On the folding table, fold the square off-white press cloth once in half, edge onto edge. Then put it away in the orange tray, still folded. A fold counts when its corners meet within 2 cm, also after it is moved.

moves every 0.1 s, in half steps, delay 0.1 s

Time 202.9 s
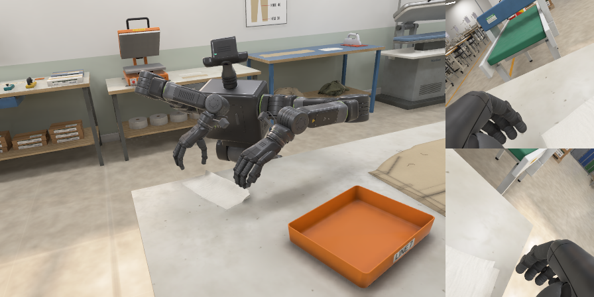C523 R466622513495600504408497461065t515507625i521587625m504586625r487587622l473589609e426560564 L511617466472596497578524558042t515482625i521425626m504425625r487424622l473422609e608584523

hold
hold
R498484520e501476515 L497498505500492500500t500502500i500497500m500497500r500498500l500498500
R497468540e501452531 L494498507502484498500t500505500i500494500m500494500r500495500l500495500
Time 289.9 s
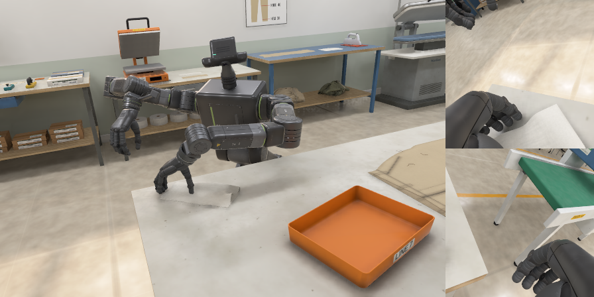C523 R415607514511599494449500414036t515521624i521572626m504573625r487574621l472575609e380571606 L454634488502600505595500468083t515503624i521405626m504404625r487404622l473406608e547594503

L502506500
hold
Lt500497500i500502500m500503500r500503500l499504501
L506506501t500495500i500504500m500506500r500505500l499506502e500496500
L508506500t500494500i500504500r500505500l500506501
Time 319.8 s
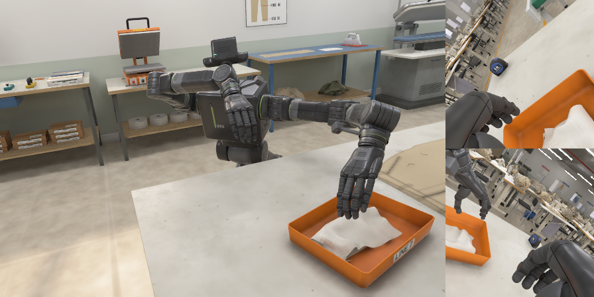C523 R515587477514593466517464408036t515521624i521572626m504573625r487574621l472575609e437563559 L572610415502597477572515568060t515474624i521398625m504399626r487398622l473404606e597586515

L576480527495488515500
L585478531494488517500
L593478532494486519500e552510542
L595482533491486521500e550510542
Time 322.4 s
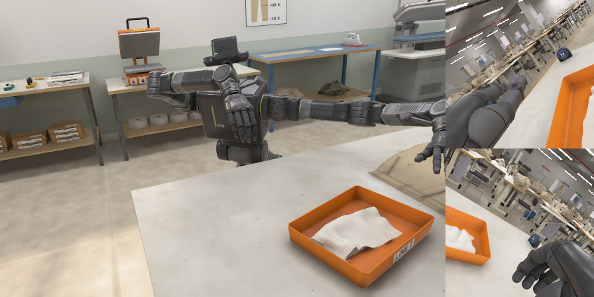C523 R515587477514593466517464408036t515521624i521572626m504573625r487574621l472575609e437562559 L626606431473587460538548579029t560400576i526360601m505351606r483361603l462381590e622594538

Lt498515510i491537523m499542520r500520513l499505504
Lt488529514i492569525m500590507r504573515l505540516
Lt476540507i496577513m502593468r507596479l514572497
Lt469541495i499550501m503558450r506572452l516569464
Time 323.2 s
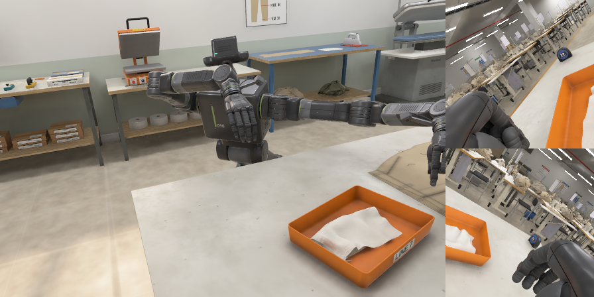C523 R515587477514593466517464408036t515521624i521572626m504573625r487574621l472575609e437562559 L626606431473587460538548579000t524453582i516447626m506456576r490460568l476462563e622594538

L486500499508492493500i501505499
L475504495513486486500
L465504490516482481500i501504499l500500499
L461506490519478478500i500501500
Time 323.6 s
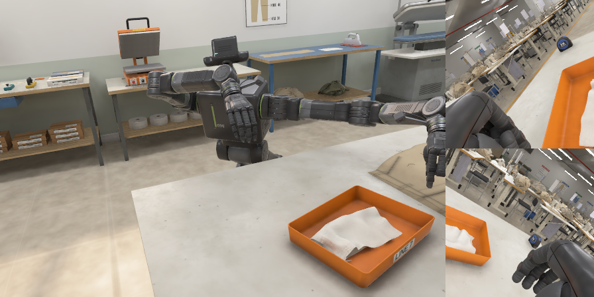C523 R515587477514593466517464408036t515521624i521572626m504573625r487574621l472575609e437562559 L623608430481591464535540584000t521455581i517452625m506457574r490460566l478461560e623594538

L459506489522478476500
L459508489522476476500
L460508487520476476500
L462510488520476476500
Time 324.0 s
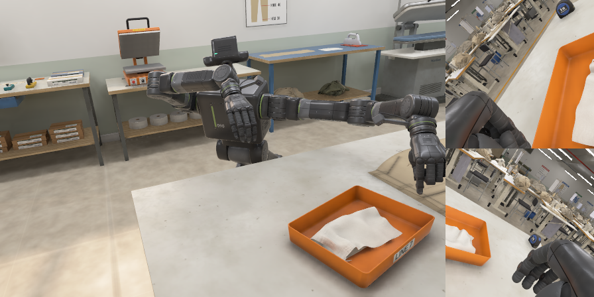C523 R515587477514593466517464408036t515521624i521572626m504573625r487574621l472575609e437562559 L615611427505598479524519595000t521455581i517452625m506457574r490460566l478461560e619592534

L462512488519478478500e466478460
L462514488521478478500e458476458
L462516488522476476500
L462522488520478476500
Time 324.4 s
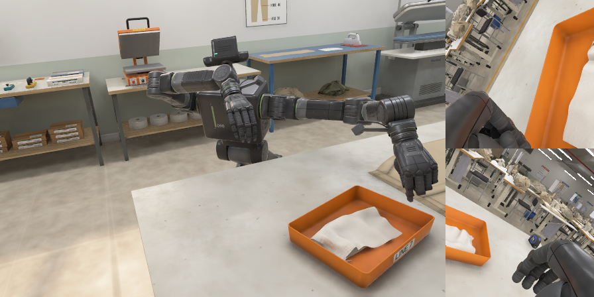C523 R515588477514593466517464408036t515521624i521572626m504573625r487574621l472575609e437562559 L609614425521598494512504599000t521455581i517452625m506457574r490460566l478461560e613589528

L465538490517480479500
L471558494514484485500
L480566496508490490500
L490564500
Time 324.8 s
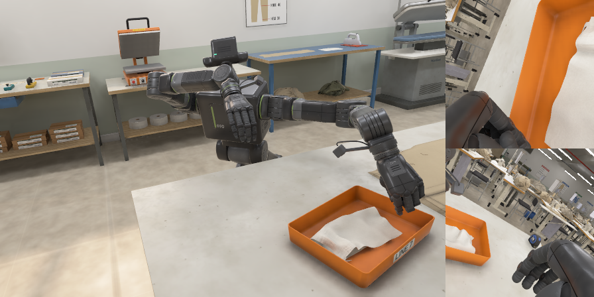C523 R515587477514593466517464408036t515521624i521572626m504573625r487574621l472575609e437562559 L602625423534594509498491600000t521455581i517452625m506457574r490460566l478461560e603588519

L497550503
L499534504
L497516503
L497502505
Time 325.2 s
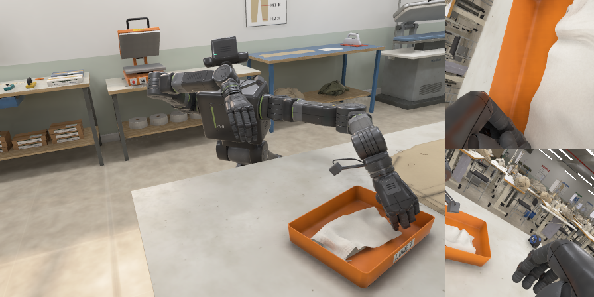C523 R515587477514593466517464408036t515521624i521572626m504573625r487574621l472575609e437562559 L602633423534593509497491600000t521456581i517452624m506457574r490460566l478461560e604591519

L497500512
L500500518
L501502523
L503502525
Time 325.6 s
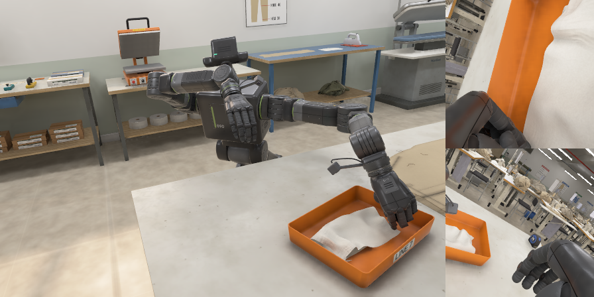C523 R515587477514593466516464408036t515521624i521572626m504573625r487574621l472575609e437563559 L602633425534594509498492600000t521456581i517452625m506457574r490460566l478461560e605592520

L502502527
L502502527i500501500
L503502525
L503502525e515496514
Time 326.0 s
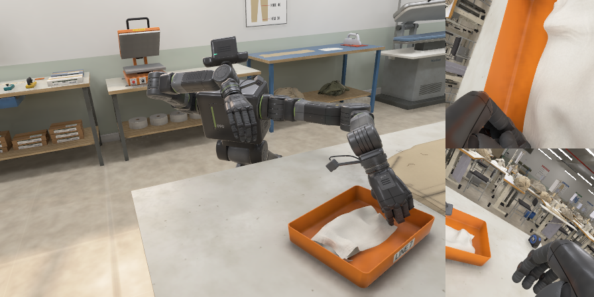C523 R515587477514593466517464408036t515521624i521572626m504573625r487574621l472575609e437563559 L602633429534594508498492600000t521456581i517452625m506457574r490460566l478461560e609592523

hold
hold
L501500506
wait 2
Li500501500
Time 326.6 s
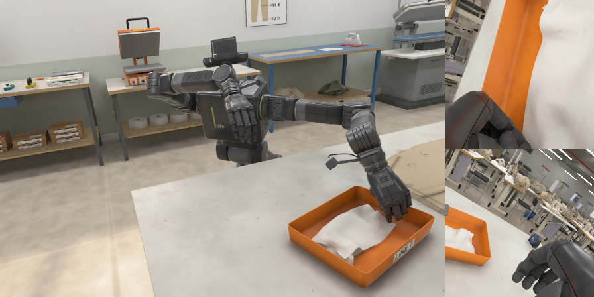C523 R515587477514593466517464408036t515521624i521572626m504573625r487574621l472575609e437563559 L602633431534594509497492600000t521456581i517452625m506457574r490460566l478461560e612592526

L501498504
L497480503500494500500
L491462502500484500500
L487460503498474498500i500499500
L487474505499468496500
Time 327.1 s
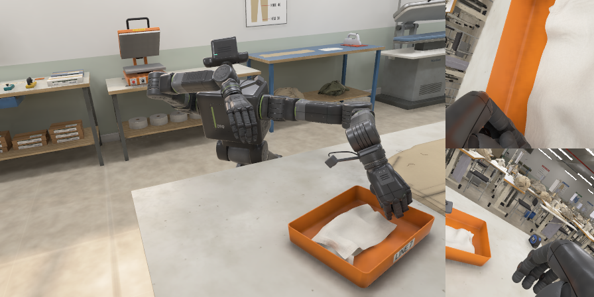C523 R515587477514593466517464408036t515521624i521572626m504573625r487574621l472575609e437563559 L602630432534594511492491599000t521456581i517453624m506457574r490460566l478461560e610591525

L486484507497464495500
L486488507497464495500
L488490508499464496500
L488490508498464498500
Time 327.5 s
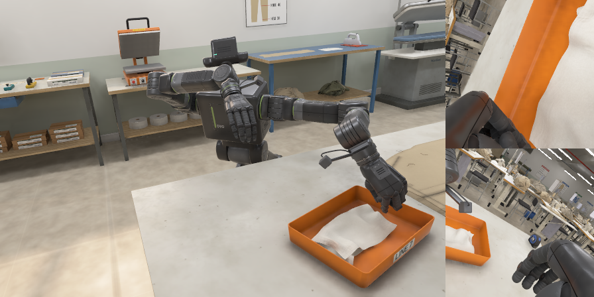C523 R515587477514593466516464408036t515521624i521572626m504573625r487574621l472575609e437563559 L599626433533593517468494595000t521456581i518454624m506457574r490460566l478461560e606589521

L488492508498464498500
L488492508499464496500
L488492508499464496500
L488492508499464496500
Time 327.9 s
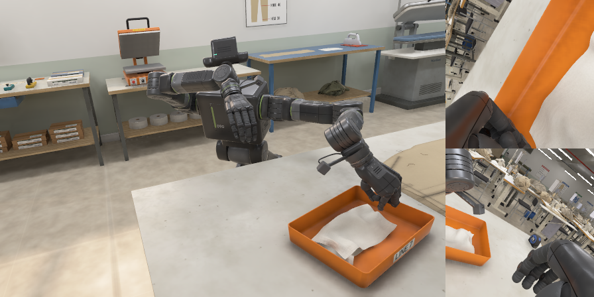C523 R515587477514593466517464408036t515521624i521572626m504573625r487574621l472575609e437563559 L597625434529592526442496581000t521456581i518454624m506457574r490460566l478461560e597587515

L490492508499464496500e457490481
L490492508497466495500
L492492509498472498500
L492496507498480498500
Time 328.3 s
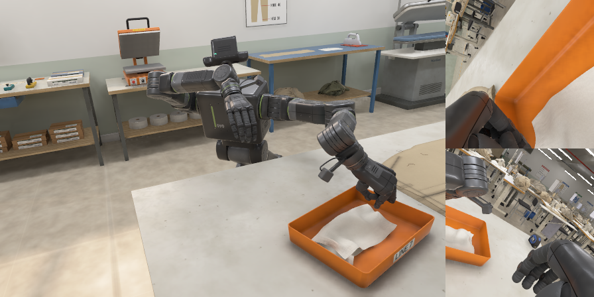C523 R515587477514593466517464408036t515521624i521572626m504573625r487574621l472575609e437562559 L595624435524592530425498566000t521456581i518454624m506457574r490460566l478461560e591586512

hold
L497496503500496500500
hold
L499496504500500500500
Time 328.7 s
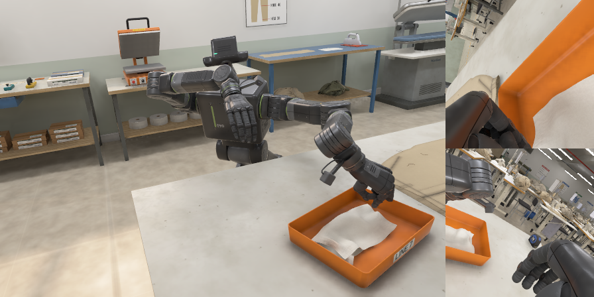C523 R515588477514593466517464408036t515521624i521572626m504573625r487574621l472575609e437562559 L594624436522592532419499558000t521456581i518454624m506457574r490460566l478461560e588586510

Lt501490506i501494502
hold
Lt501490506i501494502
Lt500499510i502494501
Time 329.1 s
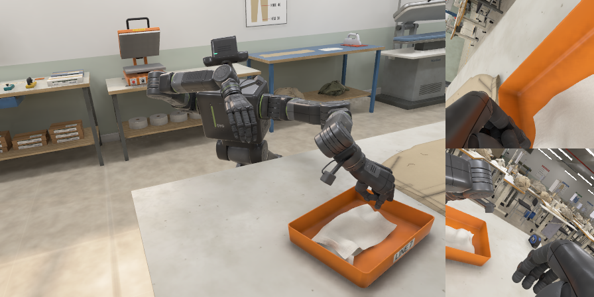C523 R515587477514593466517464408036t515521624i521572626m504573625r487574621l472575609e437562559 L594624436522592532419499558000t521451586i518445627m506457574r490460566l478461560e588586510

Lt499501511i501494501
Lt499503511i501494501
Lt499504511i500494501
Lt499505510
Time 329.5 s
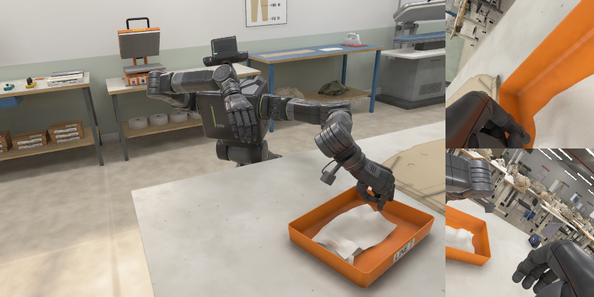C523 R515587477514593466517464408036t515521624i521572626m504573625r487574621l472575609e437562559 L594624436522592532419499558000t520452598i520440628m506457574r490460566l478461560e588586510

Lt499506510i500494501
Lt498507510i500494501
Lt498507509i500494501
Lt498508508i500494500
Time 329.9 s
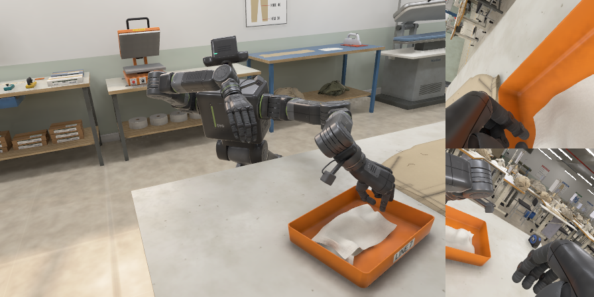C523 R515587477514593466517464408036t515521624i521572626m504573625r487574621l472575609e437562559 L594624436522592532419499558000t519459611i520433629m506457574r490460566l478461560e588586510

Lt498508508i500494500
Lt499506507i500494500
L502502502t499505506i501494500
L503506503500502500500t499506504i501494500
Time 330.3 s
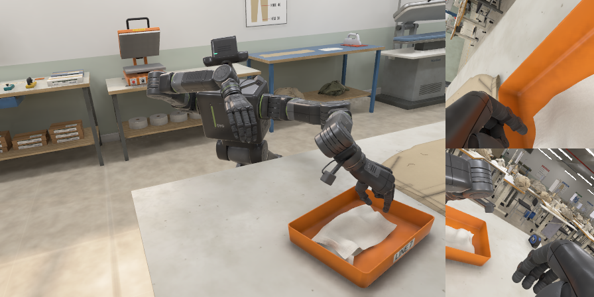C523 R515587477514593466517464408036t515521624i521572626m504573625r487574621l472575609e437562559 L594624436522592532419499558012t516469621i520426629m506457574r490460566l478461560e588586510

L505510505t499506503i500494499
L503508505500504500500t499504501i500494499
L503508505i500494499
L501506504i500494499
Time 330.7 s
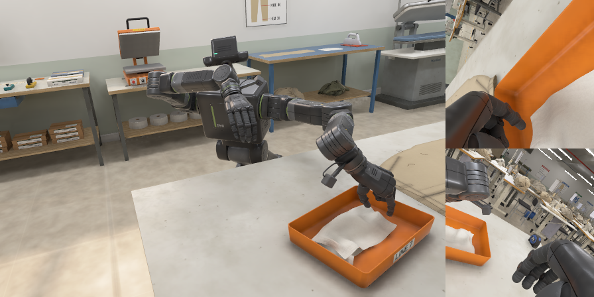C523 R515587477514593466517464408036t515521624i521572626m504573625r487574621l472575609e437562559 L595626436523592532420499560022t515475624i520418628m506457574r490460566l478461560e589587511

L501506504i500495499
L502504502500502500500i500495499
L502502502i501495498
Li501495498
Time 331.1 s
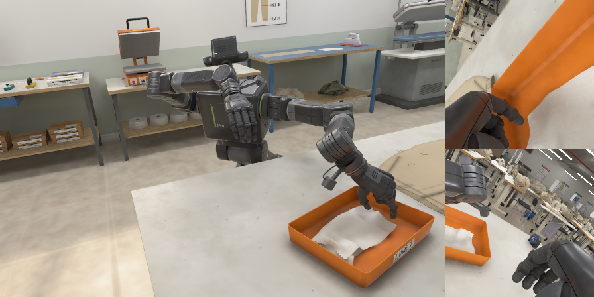C523 R515587477514593466517464408036t515521624i521572626m504573625r487574621l472575609e437562559 L595628436523592532421499561026t515475624i521411627m506457574r490460566l478461560e590588511

Li500498499
L499496504
Li500501500
hold
L499498504
L499506504498498498500
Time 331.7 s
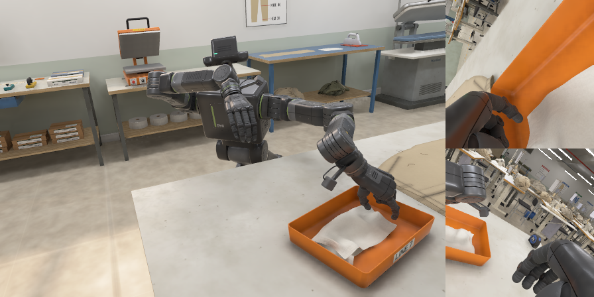C523 R515587477514593466517464408036t515521624i521572626m504573625r487574621l472575609e437562559 L595628436523592532421499561027t515475624i521409625m506457574r490460566l478461560e590588511

L499516506497496497500
L497518505498496498500
L499516506498496500500
L497510503
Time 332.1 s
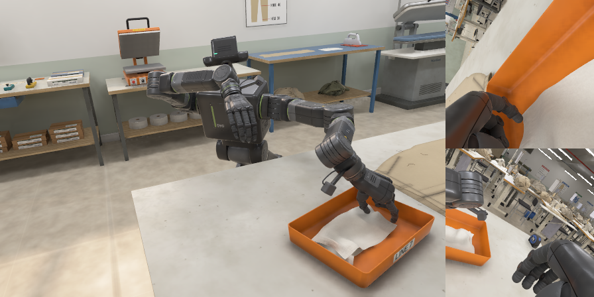C523 R515587477514593466517464408036t515521624i521572626m504573625r487574621l472575609e437562559 L595632436524592531419501559027t515475624i521409625m506457574r490460566l478461560e591589511

L499506504
hold
hold
Li501501500
hold
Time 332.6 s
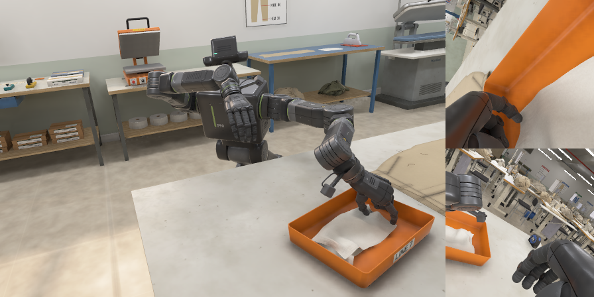C523 R515587477514593466517464408036t515521624i521572626m504573625r487574621l472575609e437562559 L595633436524592531419502558027t515475624i520409625m506457574r490460566l478461560e591590511

Li501508500
L499500504502500500500i501513500
hold
hold
hold
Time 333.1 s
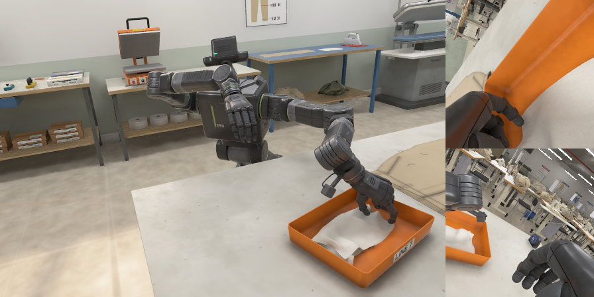C523 R515587477514593466517464408036t515521624i521572626m504573625r487574621l472575609e437562559 L595633436524592531419502558024t515475624i521416625m506457574r490460566l478461560e591590511

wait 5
Li501508501
hold
hold
hold
hold
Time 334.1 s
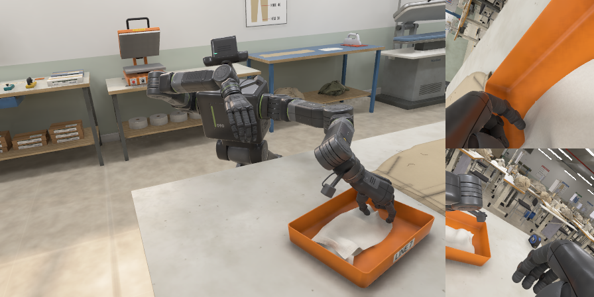C523 R515587477514593466517464408036t515521624i521572626m504573625r487574621l472575609e437562559 L595633436524592530419502558021t515475624i521421626m506457574r490460566l478461560e591590511

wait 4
L497504505498500498500
L497502505497500495500
L497502505
hold
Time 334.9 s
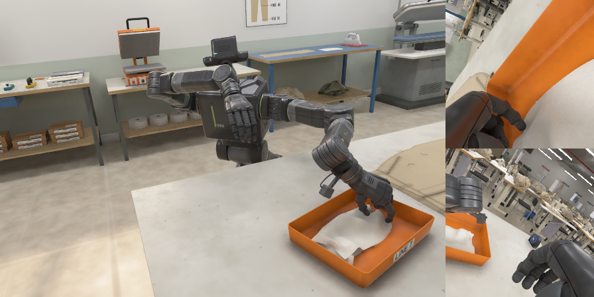C523 R515587477514593466517464408036t515521624i521572626m504573625r487574621l472575609e437562559 L595633436527592529419505558020t515475624i521423626m506457574r490460566l478461560e591590511

L499500504500500500500i501504500
Li501505500
Li501506500
Li500507499
L497502503i501506501
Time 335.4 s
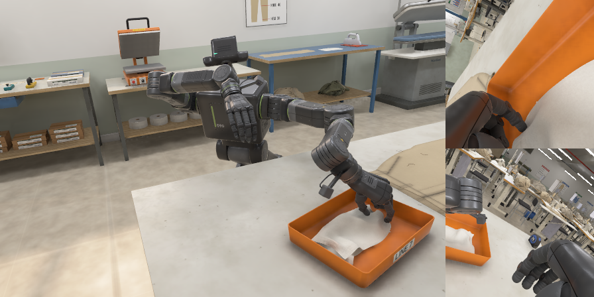C523 R515587477514593466517464408036t515521624i521572626m504573625r487574621l472575609e437562559 L595633436527592528419506558019t515475624i522425627m506457574r490460566l478461560e591590511

Li501512498
Li502513497
Li501511497
Li501506499
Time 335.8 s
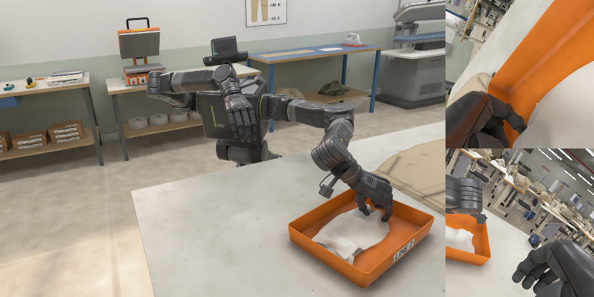C523 R515587477514593466517464408036t515521624i521572626m504573625r487574621l472575609e437562559 L595633436527592528419506558014t515475624i523435625m506457574r490460566l478461560e591590511

Li500505499
Li500507498
Li500507497
L499500504t501501501i500506498
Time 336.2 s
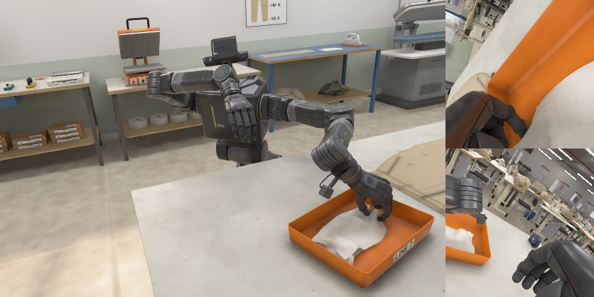C523 R515587477514593466517464408036t515521624i521572626m504573625r487574621l472575609e437562559 L595633436527592528419506558010t514474624i523443623m506457574r490460566l478461560e591590511

Lt502502501
Lt503503501
Lt504504501
Lt504505501
Lt504498501i497510494
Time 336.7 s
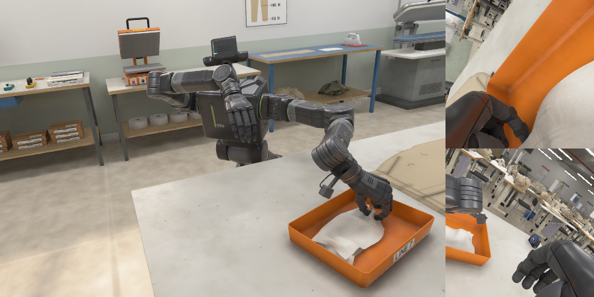C523 R515587477514593466517464408036t515521624i521572626m504573625r487574621l472575609e437562559 L595633436526592529419505558007t515474624i523448621m506457574r490460566l478461560e591590511

Lt502485499
Lt501485498i498509495
Lt500487498i499503499
Lt499489498
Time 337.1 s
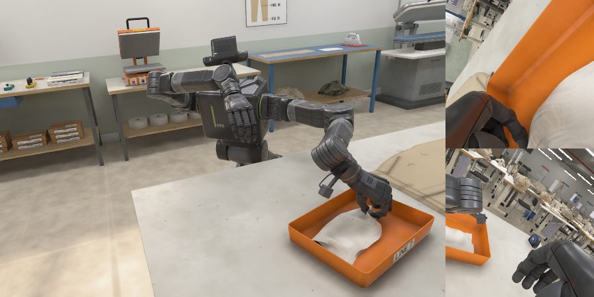C523 R515587477514593466516464408036t515521624i521572626m504573625r487574621l472575609e437562559 L595633437526592529419505558000t515468625i521456617m506457574r490460566l478461560e591590511

Lt500489498
Lt501488498
hold
Lt503488498
Lt504488498
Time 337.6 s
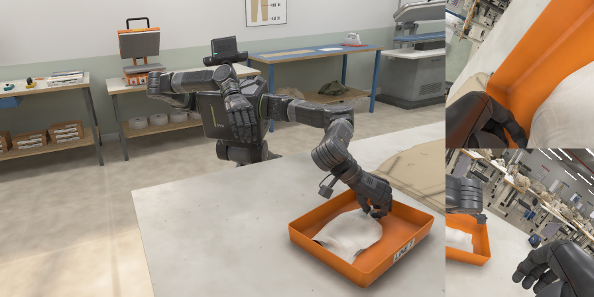C523 R515587477514593466517464408036t515521624i521572626m504573625r487574621l472575609e437562559 L595633436526592529419505558000t513466626i520454619m506457574r490460566l478461560e591590511

hold
Lt505488498
Lt506488498
Lt507488498
hold
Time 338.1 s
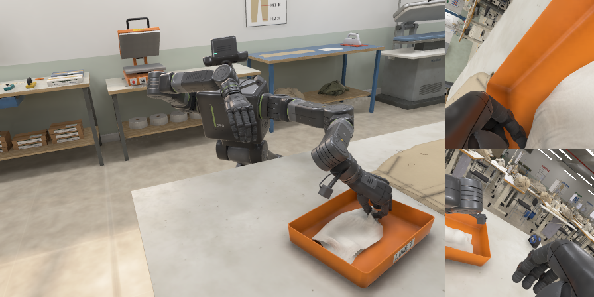C523 R515587477514593466517464408036t515521624i521572626m504573625r487574621l472575609e437562559 L595633437526592529419505558000t513464626i520452620m506457574r490460566l478461560e591590511

Lt508488498
hold
Lt509487498
L502496502t508487497
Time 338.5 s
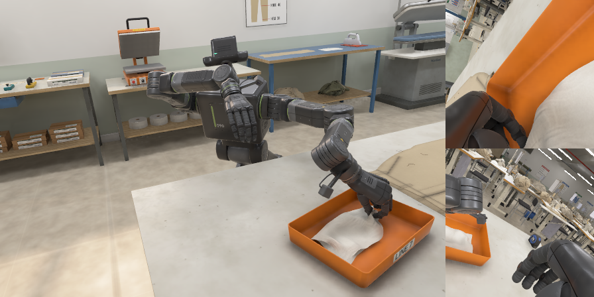C523 R515587477514593466517464408036t515521624i521572626m504573625r487574621l472575609e437562559 L595633437527592529419505558000t513464627i520451620m506457574r490460566l478461560e591590511

L502490502t504487497
L501482504t503487497
L499474504
L497470503
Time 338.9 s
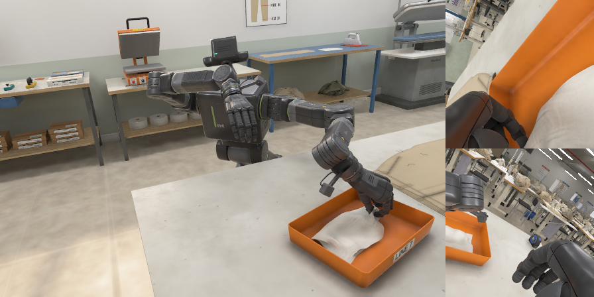C523 R515588477514593466517464408036t515521624i521572626m504573625r487574621l472575609e437562559 L595631436527592529419505558000t513464627i520451620m506457574r490460566l478461560e591590511

L497472503t503487497
L499476504
L500482502
L500488502
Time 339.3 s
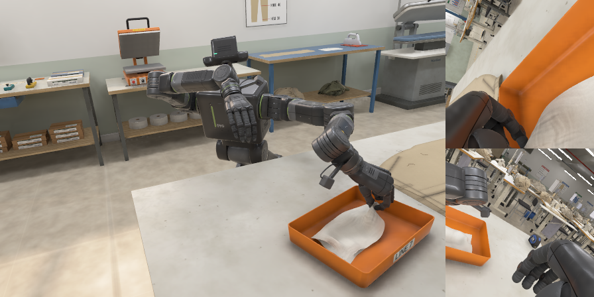C523 R515587477514593466516464408036t515521624i521572626m504573625r487574621l472575609e437562559 L595626437527592529419505558000t513464627i520451620m506457574r490460566l478461560e591588512

hold
L499496504
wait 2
L492496509e498492500
L486496515
